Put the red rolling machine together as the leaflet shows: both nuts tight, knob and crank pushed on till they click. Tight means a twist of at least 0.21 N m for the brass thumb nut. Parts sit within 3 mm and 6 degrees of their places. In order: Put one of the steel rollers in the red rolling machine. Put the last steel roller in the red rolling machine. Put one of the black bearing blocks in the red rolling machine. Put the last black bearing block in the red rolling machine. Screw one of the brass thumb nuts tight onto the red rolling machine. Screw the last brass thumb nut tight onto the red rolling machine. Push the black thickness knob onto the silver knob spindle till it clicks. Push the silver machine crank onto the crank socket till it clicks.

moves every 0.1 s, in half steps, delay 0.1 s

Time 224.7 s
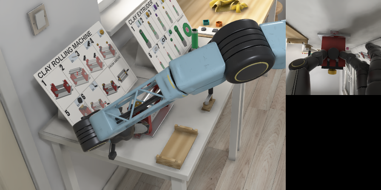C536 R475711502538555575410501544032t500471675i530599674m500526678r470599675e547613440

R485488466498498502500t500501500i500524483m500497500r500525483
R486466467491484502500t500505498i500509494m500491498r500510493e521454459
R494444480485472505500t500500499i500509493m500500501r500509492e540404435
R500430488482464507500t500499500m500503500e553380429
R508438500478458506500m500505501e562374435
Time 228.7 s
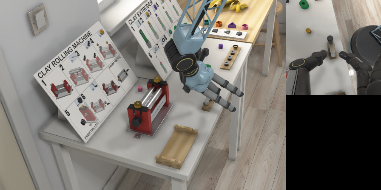C536 R541708534535584541576500435031t500472675i530625657m500526678r470625656e567549478

R501554496e469542483
R500540498e478532487
R502522500
hold
hold
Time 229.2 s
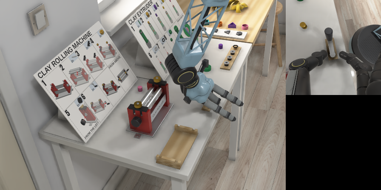C536 R542719534536583542576500436031t500472675i530625657m500526678r470625657e561558476

Rt500501500m500499500
Rt500504500m500495500
hold
Rt500504500m500495500
Rt500504500m500495500
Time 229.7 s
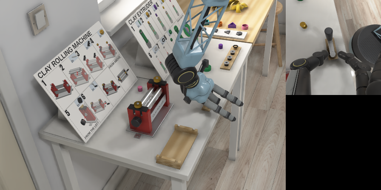C536 R542718533536583542577500436023t500475675i530625657m500522678r470625657e562558476

Rt500504500m500495500
Rt500504500m500495500
Rt500504500m500495500
Rt500504500m500495500
Rt500503499i500499500m500494498r500499501
Rt500510496i500496503m500483492r500494505
